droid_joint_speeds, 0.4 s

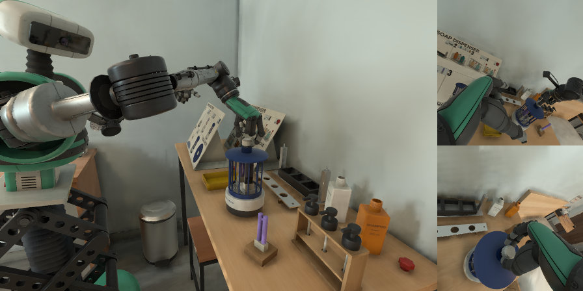R joints 117 44 -100 92 67 -100 99, 586 -259 240, 0 1 -100, 56 -83 -1, 26, tips 15 25 124, 24 65 125, 6 67 125, -10 40 66, -21 39 59. L joints 46 44 -18 128 -113 59 -99, 488 52 351, 5 -93 -36, -100 -5 -1, 72, tips 15 12 123, 15 -106 124, 6 -44 74, -10 -40 67, -21 -39 60. Torso joints 230. Camera 211 -812 442, 42 85 -31, 90 -44 0

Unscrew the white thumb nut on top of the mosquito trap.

[-0.10, 0.60, 0.19, 0.24, 0.37, 1.17, -2.19, 0.93, 0.000, 0.020, -0.005, -0.003, -0.012, -0.002, 0.000, -0.015, -0.004, 0.000, 0.000, -0.007, 0.002, 0.001, -0.006, -0.01, 0.00, 0.00, -0.01, 0.01, -0.01, -0.01, 0.25, 0.000, 0.000, 0.000, 0.000, 0.000, 0.000, 0.000, 0.000, 0.000, 0.000, 0.000, 0.000, 0.000, 0.000, 0.000, 0.001]
